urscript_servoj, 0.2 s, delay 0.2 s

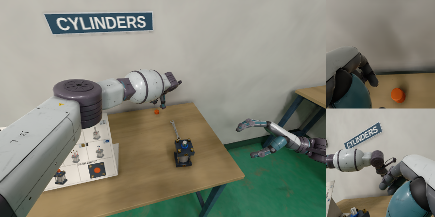R joints 105 92 -121 106 17 49 100, 507 -388 1049, 0 90 -43, 85 22 48, 88, tips 21 4 153, 30 112 155, 6 112 154. L joints 101 2 -103 51 57 -79 98, 925 -39 940, -2 0 -100, -75 -66 2, 27, tips 24 -25 133, 25 -91 135, 8 -54 93. Torso joints 519. Base. Camera 173 -8 1505, 79 -7 -62, -9 -100 0
servoj([1.8266, 1.6119, -2.1043, 1.8442, 0.2882, 0.8611, 1.7414]) # right
rq_move(66) # right
set_thumb([0.021, 0.004, 0.153]) # right
set_index([0.030, 0.112, 0.155]) # right
set_middle([0.006, 0.112, 0.154]) # right
servoj([1.7664, 0.0435, -1.8039, 0.8846, 0.9991, -1.3792, 1.7113]) # left
rq_move(197) # left
set_thumb([0.024, -0.025, 0.133]) # left
set_index([0.025, -0.091, 0.135]) # left
set_middle([0.008, -0.054, 0.093]) # left
set_torso([0.519])
set_base([0.000, 0.000, 0.0000])

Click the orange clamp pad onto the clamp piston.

servoj([1.8262, 1.6119, -2.1049, 1.8448, 0.2897, 0.8610, 1.7400]) # right
set_thumb([0.021, 0.003, 0.153]) # right
set_middle([0.006, 0.113, 0.154]) # right
servoj([1.6930, -0.0538, -1.7519, 0.6319, 0.9398, -1.3262, 1.6508]) # left
set_index([0.024, -0.091, 0.135]) # left
set_middle([0.008, -0.055, 0.092]) # left
